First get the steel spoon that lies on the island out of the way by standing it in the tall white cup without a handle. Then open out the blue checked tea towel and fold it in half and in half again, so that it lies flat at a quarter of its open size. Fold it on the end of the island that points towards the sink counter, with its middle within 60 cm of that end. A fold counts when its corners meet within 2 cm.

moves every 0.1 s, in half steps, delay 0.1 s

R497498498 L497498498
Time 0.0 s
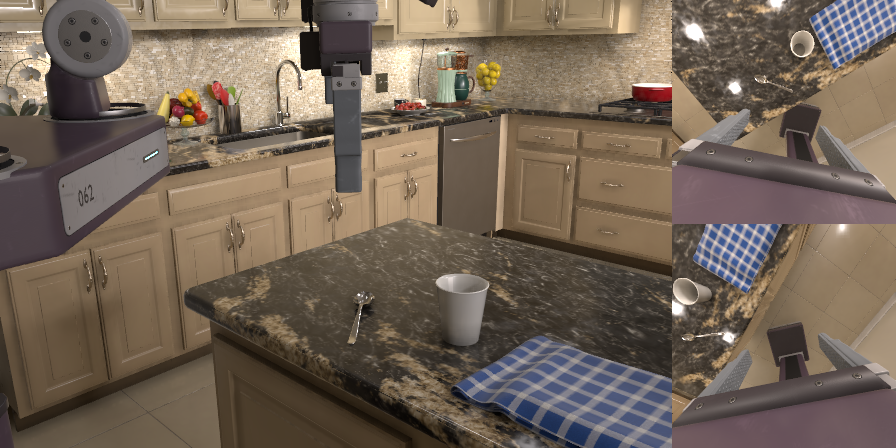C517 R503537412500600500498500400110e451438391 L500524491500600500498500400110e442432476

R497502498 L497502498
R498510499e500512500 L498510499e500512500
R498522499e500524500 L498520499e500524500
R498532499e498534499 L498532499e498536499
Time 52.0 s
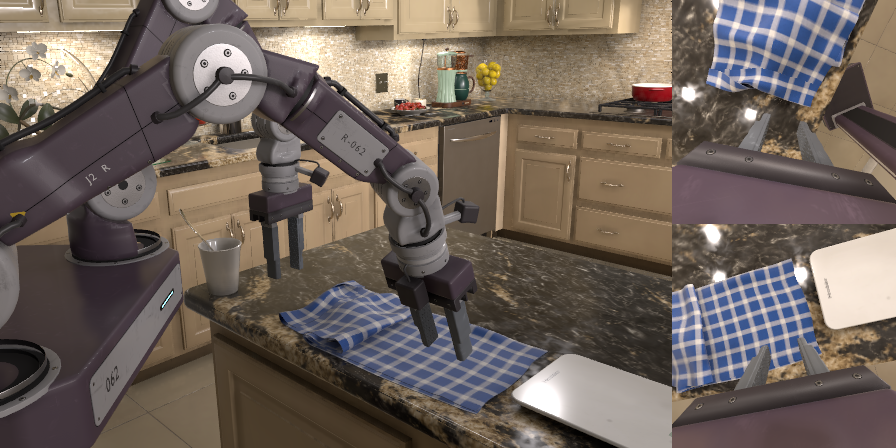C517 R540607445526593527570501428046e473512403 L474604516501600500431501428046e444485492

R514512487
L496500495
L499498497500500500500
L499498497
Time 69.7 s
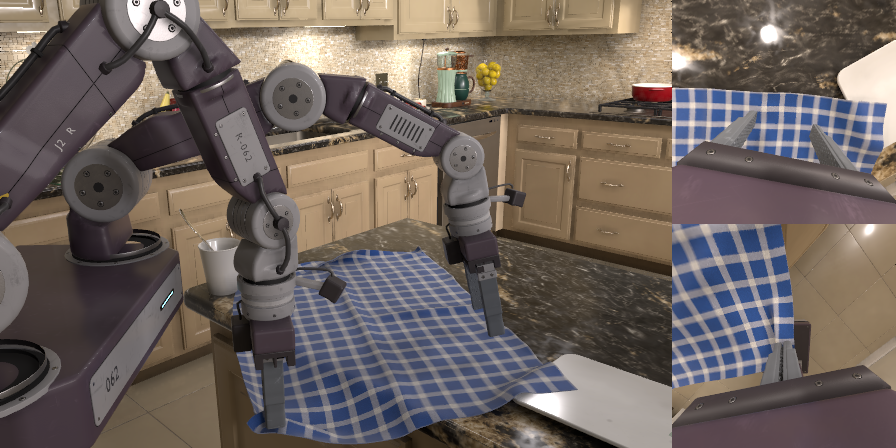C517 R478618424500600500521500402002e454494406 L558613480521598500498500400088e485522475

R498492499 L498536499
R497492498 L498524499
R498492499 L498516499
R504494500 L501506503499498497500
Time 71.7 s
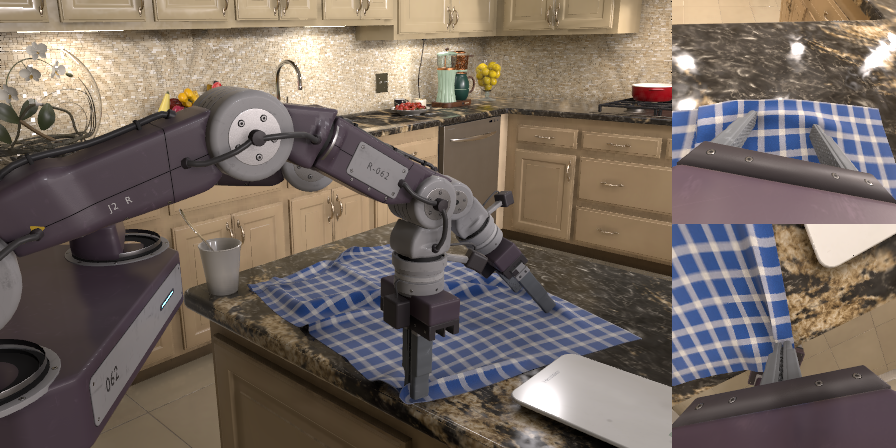C517 R527618440499600500550500413002e476527410 L590618521566573521530500405088e487547490

R518502505501496498500 L509500517505494487500
R508500502 L503490506
L499474502
L487446499
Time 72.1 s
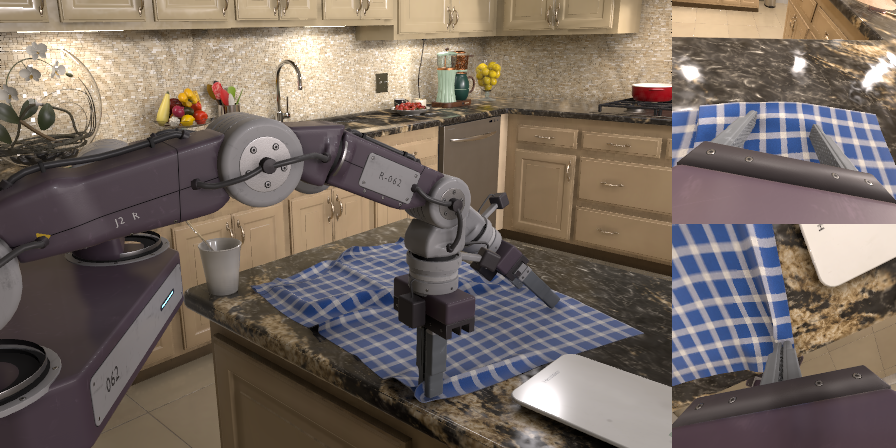C517 R530619441499600500551500414002e477531411 L591616523569568524533500405088e487545490

L472430496
L473446494
hold
hold
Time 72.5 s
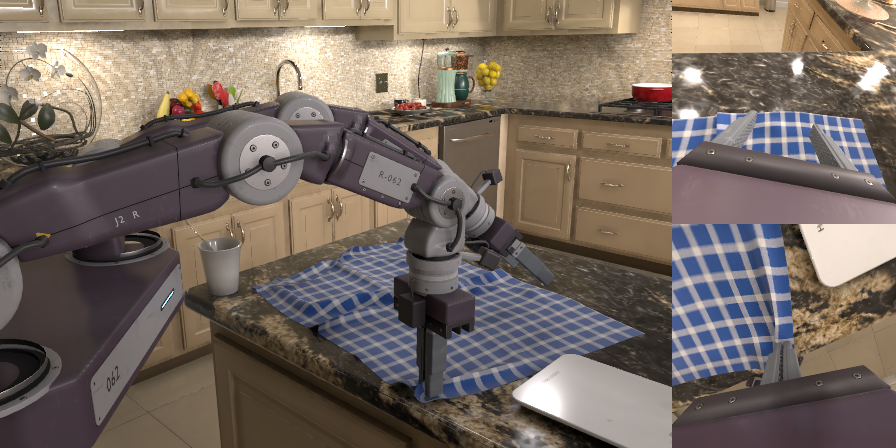C517 R530618440500600500551500414002e477530411 L587606523569568524533500405088e485532490

L501500498500500500500
hold
hold
R495498497
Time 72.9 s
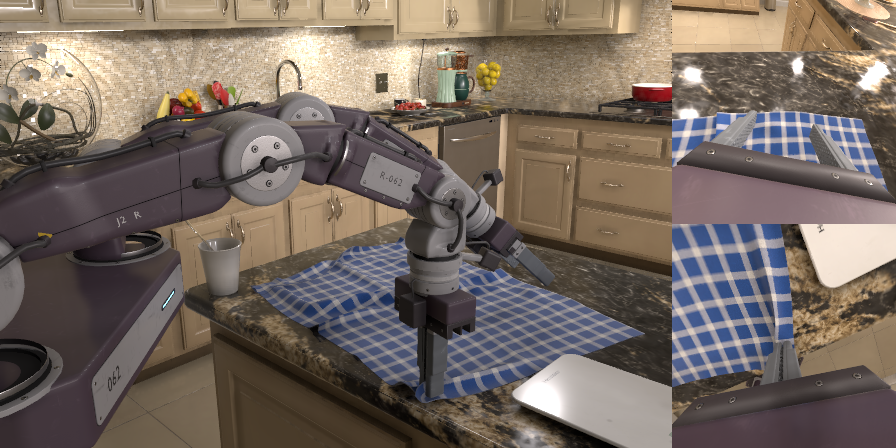C517 R530619441500600500551500414002e477530411 L588607523569568524533500405088e485532490

hold
hold
L497498498
L485492510499498502467
L462480536497492505500
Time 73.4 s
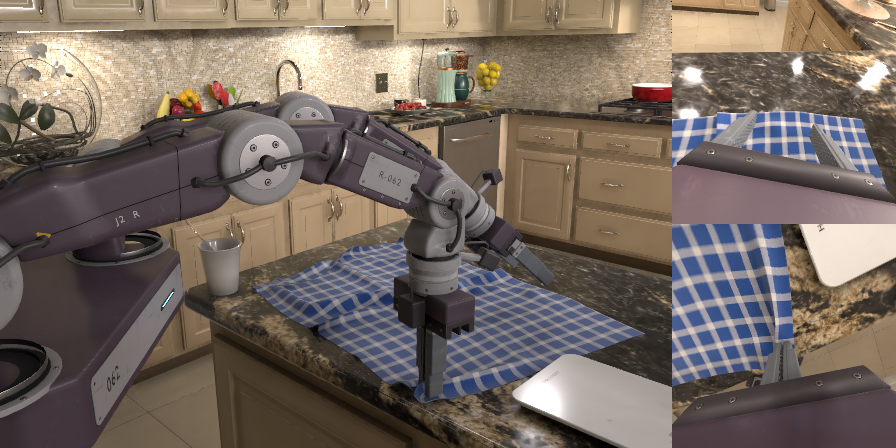C517 R530619441500600500551500414002e477530411 L588607523569568524533500406088e485531490

L436474563495486509500
L413478582491480511500
L397488598490476515500
L387498613489474519500
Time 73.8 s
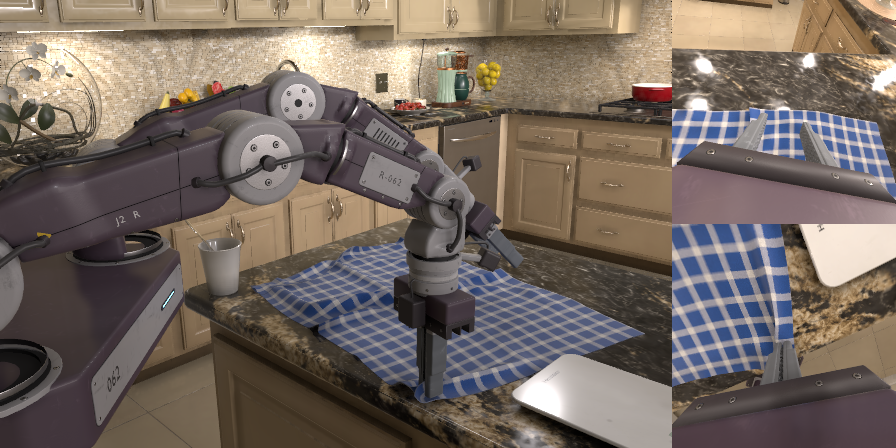C517 R530619441500600500551500414002e477530411 L573603537562574528543498410055e479520498

L381504619489474519500
L378510620489472519500
L380514617489472519500
L387518609490474517500
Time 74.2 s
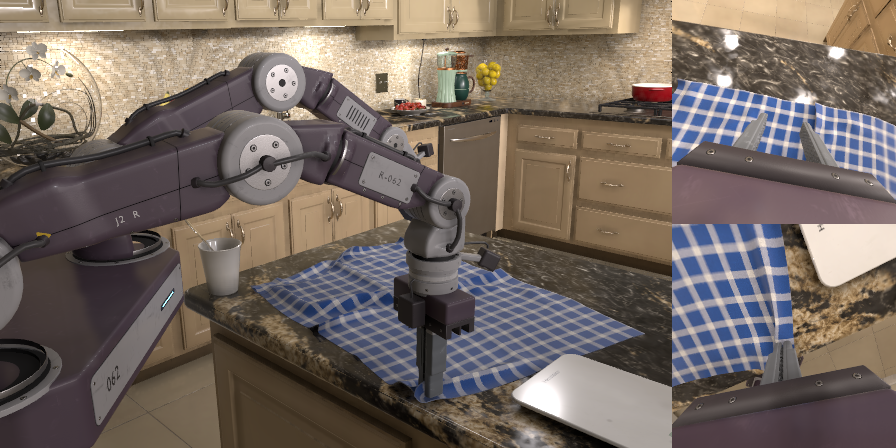C517 R530619441500600500551500414002e477530411 L549604562546583532560498420055e470518509

L399526595491476516500
L417532580492480514500
L439540556496486511500
L470548525
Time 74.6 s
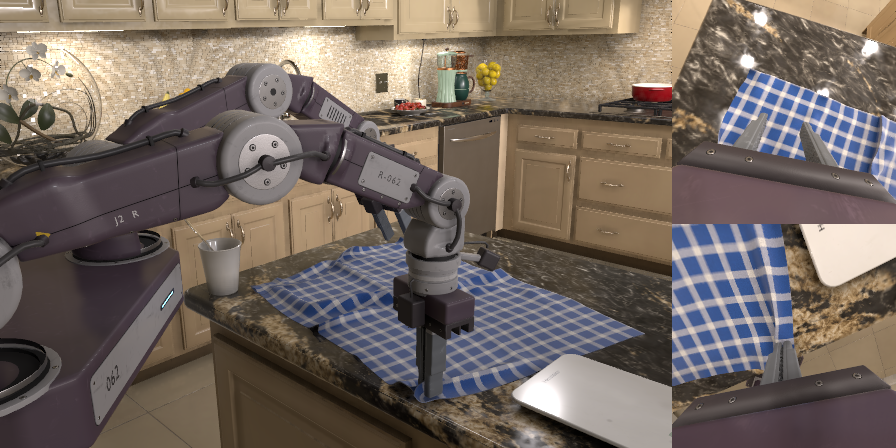C517 R530619441500600500551500414002e477530411 L530610582532589532572499430055e466525519

L491544504
L497532498
L498516499
L502504508502498497500
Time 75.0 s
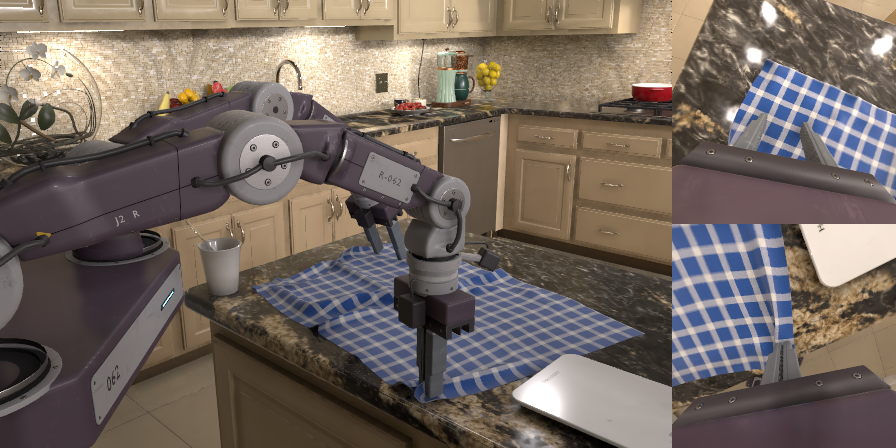C517 R530619440500600500551500414002e477530410 L528619583530590532573500432055e467530520

L506502517506498494500
L515502531509496491500
L521502541512496491500
L522502547513494489500
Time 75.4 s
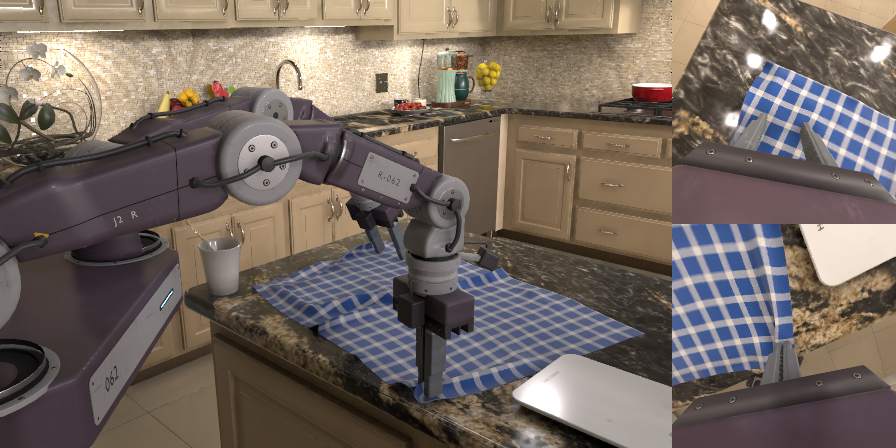C517 R530619440500600500551500414002e477530411 L530619588533587537574500433055e467535521

L518502542513494489500
L513502530509496491500
L508496518506498494500
L503482506
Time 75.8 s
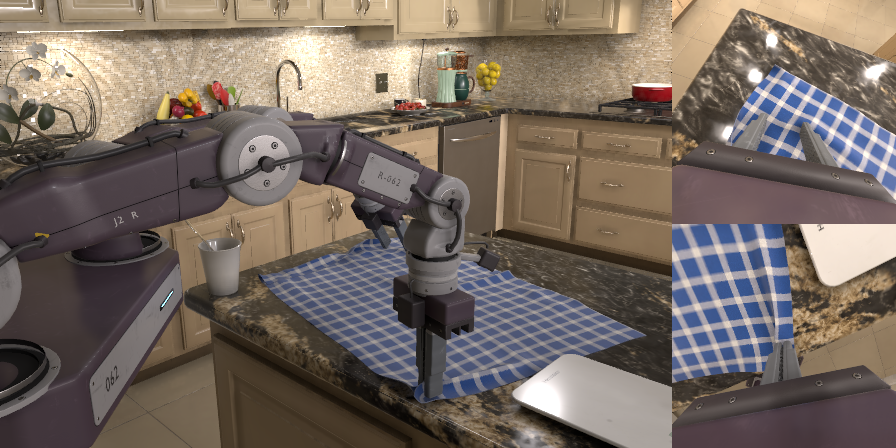C517 R530619440500600500551500414002e477530411 L534618596537582544576500436055e467541522

L491464495501494498511
L470448479497482501500
L448444462493468501500
L431452450490454501500
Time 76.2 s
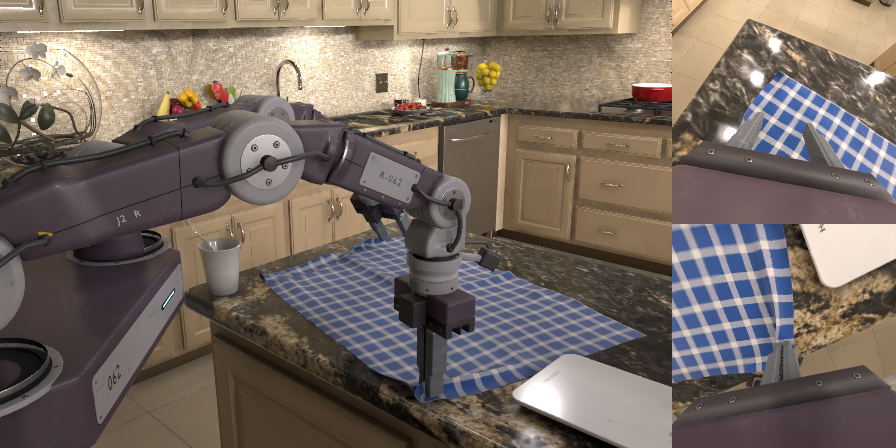C517 R530619441499600500551500414002e477530411 L531611595534582547582499443066e466527519

L419462444488446500500
L409468438487440502500
L404474430485434503500
L398478428485430503500
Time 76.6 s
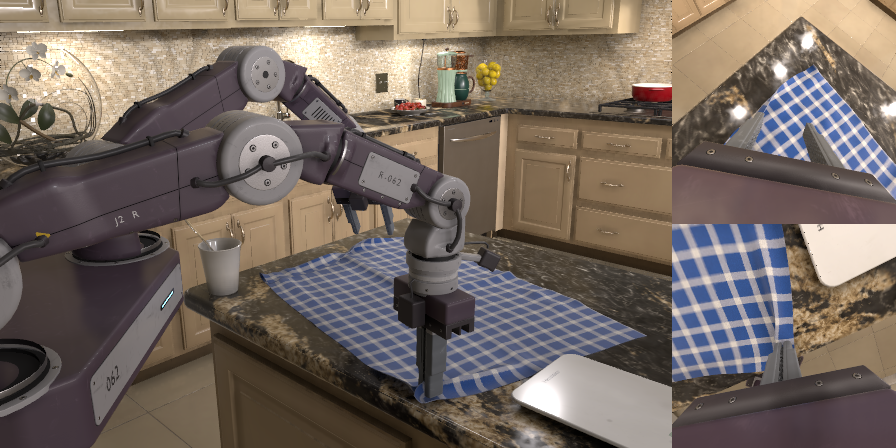C517 R530619441499600500551500414002e477530411 L514604582515586549598495479066e463509511

L398484425485430503500
L398490425483432502500
L404498426483436502500
L412504433485440503500
